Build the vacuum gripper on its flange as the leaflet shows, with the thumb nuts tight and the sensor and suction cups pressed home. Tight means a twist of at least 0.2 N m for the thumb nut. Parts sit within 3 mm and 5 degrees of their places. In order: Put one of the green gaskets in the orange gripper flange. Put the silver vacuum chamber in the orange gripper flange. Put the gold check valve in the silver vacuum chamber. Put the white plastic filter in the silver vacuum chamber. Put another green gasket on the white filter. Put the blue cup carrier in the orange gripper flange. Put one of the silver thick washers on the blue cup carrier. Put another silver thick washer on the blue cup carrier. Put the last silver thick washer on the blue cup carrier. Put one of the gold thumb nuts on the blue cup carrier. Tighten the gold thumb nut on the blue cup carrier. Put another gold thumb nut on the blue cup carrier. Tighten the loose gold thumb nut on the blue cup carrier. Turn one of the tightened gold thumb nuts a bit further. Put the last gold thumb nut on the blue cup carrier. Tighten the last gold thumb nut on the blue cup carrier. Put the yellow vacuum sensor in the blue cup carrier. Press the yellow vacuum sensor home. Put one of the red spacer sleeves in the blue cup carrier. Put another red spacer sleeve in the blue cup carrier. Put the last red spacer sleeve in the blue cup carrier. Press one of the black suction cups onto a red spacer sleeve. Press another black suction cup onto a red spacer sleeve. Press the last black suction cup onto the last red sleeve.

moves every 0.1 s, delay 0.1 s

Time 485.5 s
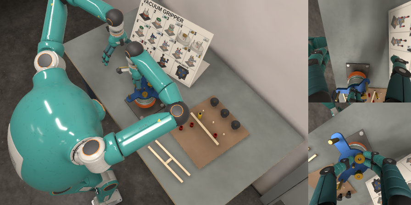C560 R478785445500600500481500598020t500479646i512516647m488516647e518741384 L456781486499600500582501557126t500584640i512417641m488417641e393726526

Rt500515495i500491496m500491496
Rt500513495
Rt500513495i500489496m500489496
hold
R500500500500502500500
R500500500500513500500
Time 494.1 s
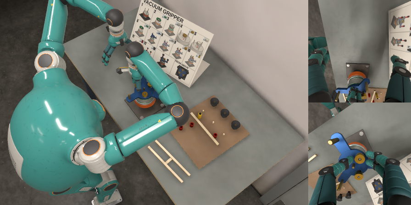C560 R478785445500600500481500598028t500477645i512522647m488522647e518742384 L456781486499600500582501557126t500584640i512417641m488417641e394726526

Rt500505500
Rt500501500i500494500m500494500
Rt500499500i500494500m500494500
Rt500505498i500496498m500496498
Rt500516494i500490495m500490495
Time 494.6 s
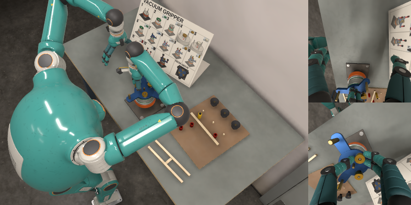C560 R478785445500600500481500598020t500479646i512516647m488516648e518742384 L456781486499600500582501557126t500584640i512417641m488417641e394726526

Rt500525489i500485492m500484492
Rt500526487i500482492m500481491
Rt500525488m500481492
hold
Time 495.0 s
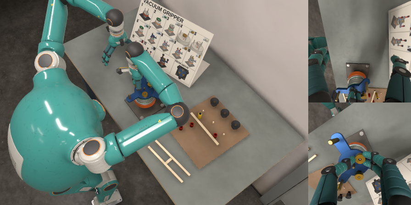C560 R478785445500600500481500598015t500483645i512515646m488515646e518742384 L456781486499600500582501557126t500584640i512417641m488417641e394726526

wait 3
R500500501500502500500
R500500500500513500500
R499499500500527500500
R499499500499540500500
R499500501499548500500
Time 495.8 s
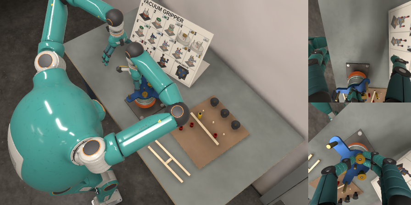C560 R478785445500600500501500600015t500483645i512515646m488515646e518741383 L456781486499600500582501557126t500584640i512417641m488417641e393726526

R499500501500552500500e498488498
R499499501500553500500
R499499501500554500500
R499499501500554500500
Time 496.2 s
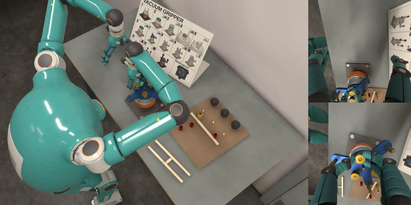C560 R478785445500600500569500573015t500483645i512515646m488515646e517737383 L456781486499600500582501557126t500584640i512417641m488417641e393726526

R499499501500554500500
R500499501500554500500
R500500501500554500500e497487498
R500500501500554500500
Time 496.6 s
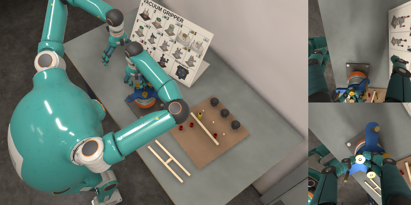C560 R477785445500600500600500502015t500483645i512515646m488515646e517734382 L456781486499600500582501557126t500584640i512417641m488417641e393726526

R500499501500554500500
R500499501500553500500
R500500501500554500500
R500500501500554500500e496487498
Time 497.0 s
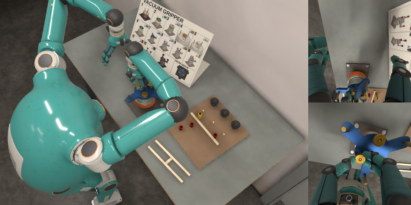C560 R477785446500600500571500429015t500483645i512515646m488515646e516729381 L456781486499600500582501557126t500584640i512417641m488417641e394726526

R501499501500553500500
R501499501500553500500
R501500501500554500500
R501500501500554500500e494486498
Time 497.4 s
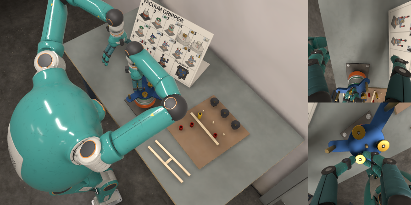C560 R478785446500600500499500400015t500483645i512515646m488515646e514724380 L456781486499600500582501557126t500584640i512417641m488417641e393726526

R500499500500554500500
R500499500500554500500
R500499500500554500500
R500499500500553500500
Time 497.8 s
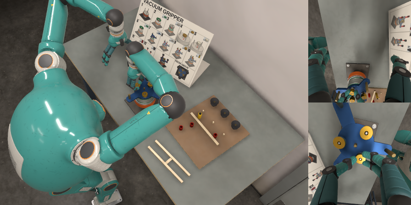C560 R478785446499600500428500431011t500485644i512513645m488513646e512718379 L456781486499600500582501557126t500584640i512417641m488417641e394727526

R500500500500545500500
R500499500500534500500e493488499
R499499501500520500500
hold
